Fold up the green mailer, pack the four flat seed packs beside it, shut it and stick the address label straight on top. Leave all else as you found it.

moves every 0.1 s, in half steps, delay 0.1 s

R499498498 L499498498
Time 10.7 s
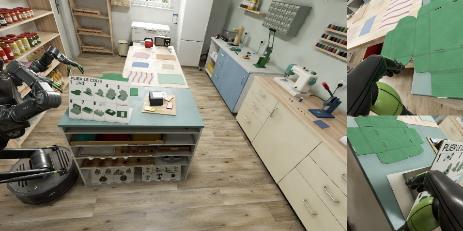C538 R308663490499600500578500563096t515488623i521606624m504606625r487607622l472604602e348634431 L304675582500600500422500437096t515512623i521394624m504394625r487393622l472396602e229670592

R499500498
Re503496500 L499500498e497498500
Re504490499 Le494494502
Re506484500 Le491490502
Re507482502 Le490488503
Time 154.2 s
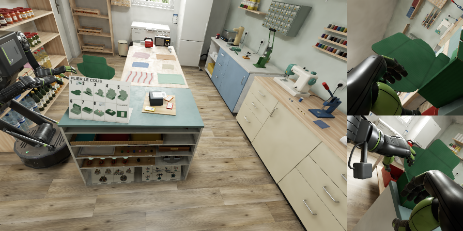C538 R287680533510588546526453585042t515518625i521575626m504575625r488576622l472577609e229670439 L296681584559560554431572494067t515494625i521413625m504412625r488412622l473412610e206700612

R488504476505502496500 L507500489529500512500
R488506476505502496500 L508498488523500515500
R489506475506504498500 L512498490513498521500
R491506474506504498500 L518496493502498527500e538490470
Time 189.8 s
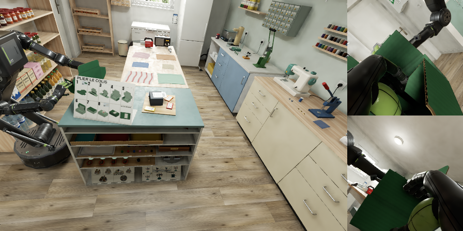C538 R307686539524541588512409539075t515501625i521592625m504592625r488592622l472594608e223696474 L314695557489580442533558574058t514514621i522442626m504440625r488437623l472423609e260662617

R503498510r499502499 Lr499501498
L494506500i498500499r498501498
R498498501 Lr498502498
Rr500499500 Lr499503498
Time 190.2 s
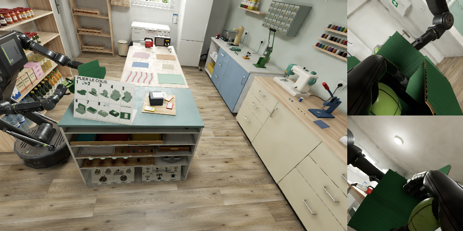C538 R308686540524541588512409539075t515501625i521592625m504592625r487594621l472594608e224696475 L314695557488579441533560573058t514514621i520442625m504440625r486439621l472424609e260662617

Rm499500500 Li501500500r500503500
hold
Rm499501500
R496500495
R489504483
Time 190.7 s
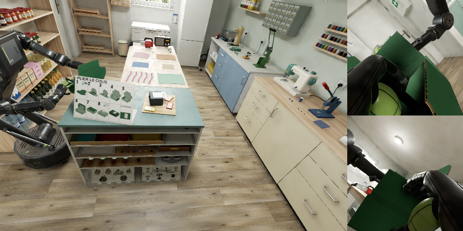C538 R307686540524541588512409539075t515501625i521592625m504591625r487593621l472594608e224696474 L314695557488579440533560573058t514514621i521442625m504440625r486441621l472424609e260662617

R484506475
R482508470e482496479
R482508470m501500500
R482512473
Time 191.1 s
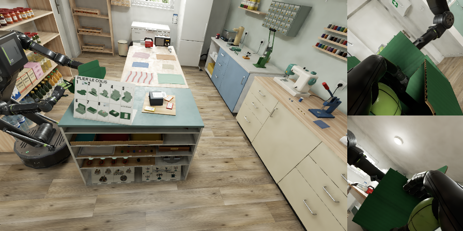C538 R305688535524541588512409539076t515501625i521592625m503592625r487593621l472594608e221696472 L314695557488579440533560573058t514514621i521442625m504440625r486441621l472424609e260662617

R485512479r501500501
R491506489
hold
hold
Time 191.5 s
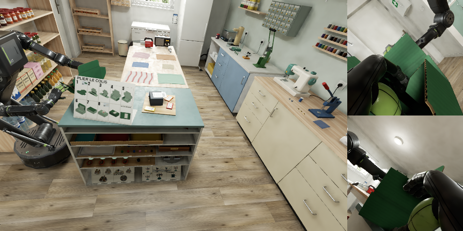C538 R302690531524541588512409539076t515501625i521592625m504592625r488592622l472594608e217695470 L314695557488579440533560573058t514514621i521442625m504440625r486441621l472424609e260662617

Lt501499500r501499501
Rr499500500 Lt501500500r500499500
Lt500502499i500498500m500498500r500499500l500498500
Rr499500499 Lt500504498i500496500m500496500r499497499l500496500
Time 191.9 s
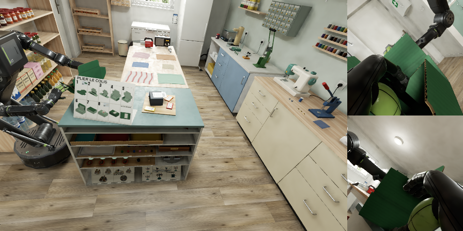C538 R302690531524541588512409539076t515501625i521592625m504592625r487592622l472594608e218695470 L314695557488579440533560573058t514514621i521441625m504440625r487440621l472423609e260662617

Rr500501499 Lt501507496i500488500m500488500r499489500l500490500
Lt503519488i500470500m500470500r499470500l500477495
Lt502522483i500462500m500463500r500461499l499485497
Lt498521483r502469499l501490496
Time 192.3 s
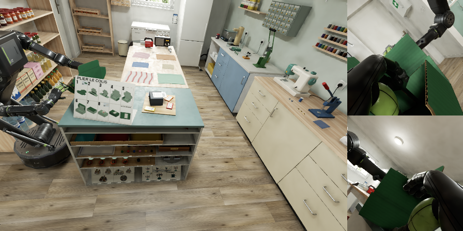C538 R302690530524541588512409539076t515501625i521592625m504592625r487593621l472594608e218695470 L313695556487579440533560573088t514522618i521419626m504418626r486418622l471405607e260662617

Lt500511487r502486499l501496498
Lt502507492i500497500r501498501
Rr500500501 Lt503505495
Lt503495506
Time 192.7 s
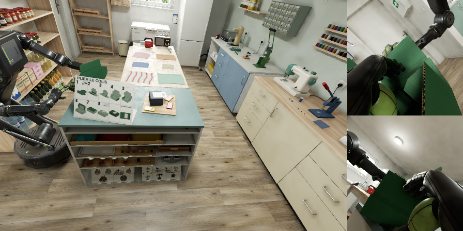C538 R302690531524541588512409539076t515501625i521592625m504592625r487592621l472594608e218695470 L313695557487579440532561573096t512534607i521398625m504398625r487397622l472399604e260662617

L498494504t503491509
R498498501 L502478512502500496500
L506462519506498492500t502491506
L512448529511496488500t500490506
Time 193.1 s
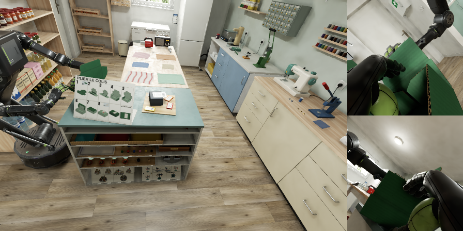C538 R302690531524541588512409539076t515501625i521592625m504592625r487592622l472594608e218695470 L315691559490581442534558574096t515525616i521398625m504398625r487397622l472399604e259662620

L514444535515496487500t500491505e505474540
L517450538520494486500t500495503
L519460541524494485500t500499500
L521466543524494485500t500501499
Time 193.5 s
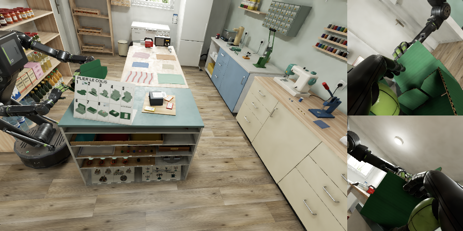C538 R302690531524541588512409539076t515501625i521592625m504592625r487592622l472594608e218695470 L319681568501589455536542583096t515518620i521398625m504398625r487397622l472399604e261656628

L523472546524494485500
L526484549524494485500t500502499i500499499
L528494555524494485500t500499500i500506502m500504501
L533500564524494485500t500511493i500499500m501500500
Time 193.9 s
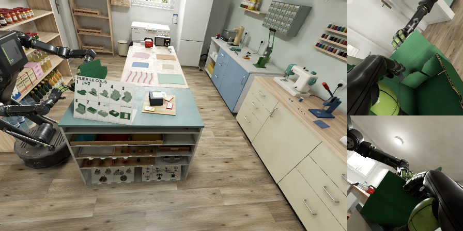C538 R302690531524541588512409539076t515501625i521592625m504592625r487592622l472594608e218695470 L326678579513595472536522591096t515519619i521399626m504399625r487397622l472399604e262650633

L534504571525494486500t500504499m500499500
L530506569525494486500t500499501
L525518563522494486500t500494503
Rr500500499 L516542552517494489500
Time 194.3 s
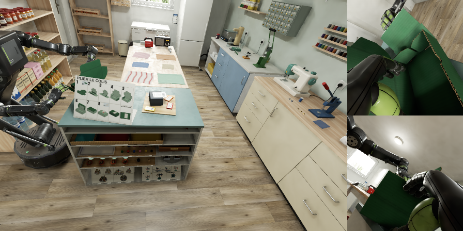C538 R302690531524541588512409539076t515501625i521592625m504592625r487592622l472594608e218695470 L334681595524597491532501595096t515521618i521398625m504398625r487397622l472399604e262645636

L507564536510496494500
L501574517505498496500t500501500i500501500m500501500
L498570504503500497500t500498500i500508502m500505500
L497558500t501486504i500515503m500509500
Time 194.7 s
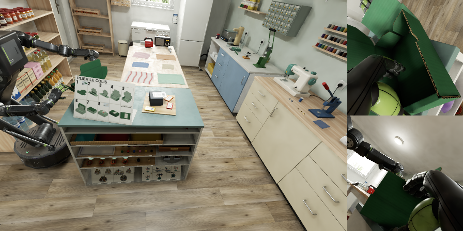C538 R302690531524541588512409539076t515501625i521592625m504592625r487592621l472594608e217695470 L335696600527596496531495595096t515520619i521400626m504400625r487397622l472399604e260650636

L499538498t501479506i500517503m500509500
L497518500m500507500r500506500l500504502
Lt501492502i500504500m500502500r500507500l500505502
Lt500519494i500482497m500489500r500498500l500499499
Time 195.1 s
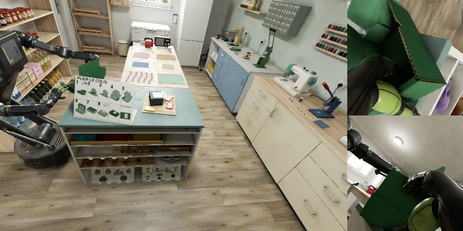C538 R302690531524541588512409539076t515501625i521592625m504592625r487592621l472594608e218695470 L335701600527596497531495595071t516499626i521416629m504409625r487401622l472401605e260652635

Rm499500500 Lt499510498i500479496l500496498
Li500486497
hold
L497498500t500497501
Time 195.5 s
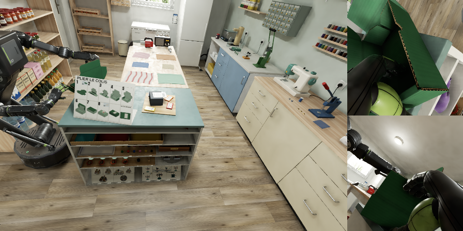C538 R302690531524541588512409539076t515501625i521592625m503592625r487592621l472594608e218695470 L335701600528596497531495595096t515510624i521397625m504398625r487397622l472398604e260652635

L499500498t500498501
Rm501500500 L499504498
L496506498t501498501
L496506498
